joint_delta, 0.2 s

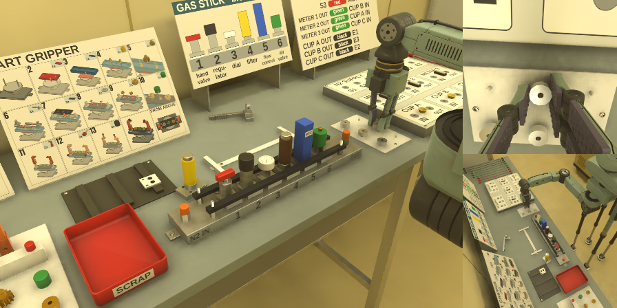R joints 92 95 -83 95 96 -96 -88, 609 -371 27, 0 0 -100, -100 -4 0, 22. Torso joints 614. Base. Camera 96 460 526, 69 -47 -55, -58 -81 -4

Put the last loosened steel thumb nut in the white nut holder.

R500500500500500500500515 B500500500
